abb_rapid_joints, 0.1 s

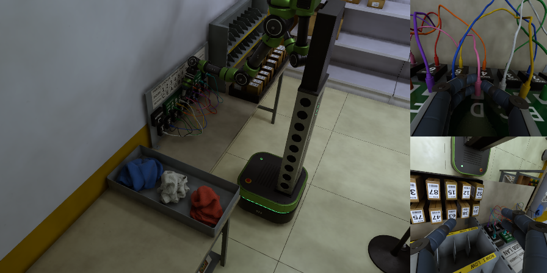R joints 39 -17 142 -1 -108 -138, 300 -322 364, 10 47 -88, -24 87 43, 80, tips 0 -49 146, 12 48 147, -12 48 147. L joints -3 18 74 -40 -88 -84, 602 263 198, 12 0 -99, 0 100 0, 5, tips 0 11 145, 12 -10 146, -12 -12 147. Torso joints 811. Base. Camera -375 1806 1490, 35 -65 -67, -88 -48 1
T_ROB_R: MoveAbsJ [38.8,-16.7,142.1,-0.7,-107.5,-137.6], vmax, fine, tool0;
T_ROB_R: g_MoveTo 80.0;
T_ROB_R: Set_thumb [0.0,-49.1,145.6];
T_ROB_R: Set_index [11.5,47.9,146.5];
T_ROB_R: Set_middle [-11.5,48.2,146.5];
T_ROB_L: MoveAbsJ [-3.3,17.7,74.0,-40.3,-87.9,-84.1], vmax, fine, tool0;
T_ROB_L: g_MoveTo 4.8;
T_ROB_L: Set_thumb [0.0,11.2,144.7];
T_ROB_L: Set_index [11.5,-9.8,146.2];
T_ROB_L: Set_middle [-11.5,-11.6,146.8];
Set_torso [811.4];
Set_base [0.0,0.0,0.0];

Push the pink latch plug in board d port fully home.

T_ROB_R: MoveAbsJ [38.7,-16.6,142.0,-0.8,-107.6,-137.5], vmax, fine, tool0;
T_ROB_R: Set_thumb [0.0,-48.7,145.7];
T_ROB_R: Set_index [11.5,47.8,146.6];
T_ROB_R: Set_middle [-11.5,48.1,146.6];
T_ROB_L: MoveAbsJ [-3.3,18.6,72.7,-40.3,-87.6,-83.9], vmax, fine, tool0;
T_ROB_L: g_MoveTo 0.0;
T_ROB_L: Set_thumb [0.0,-7.0,136.2];
T_ROB_L: Set_index [11.5,4.2,140.2];
T_ROB_L: Set_middle [-11.5,4.3,139.9];
Set_base [-0.1,0.0,0.0];
